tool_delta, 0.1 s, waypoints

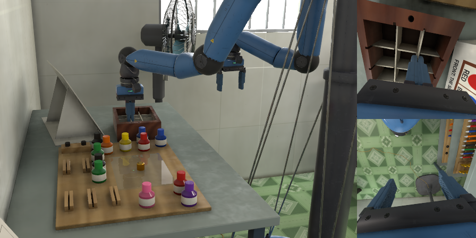R 225 377 1709, 0 100 0, -92 0 -38, 94. L -173 437 1441, 0 100 0, -98 0 -21, 2. Base. Camera 496, 0 29 96, 100 -1 0

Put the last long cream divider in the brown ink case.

R500500500 L500500512500500500498 B500500500
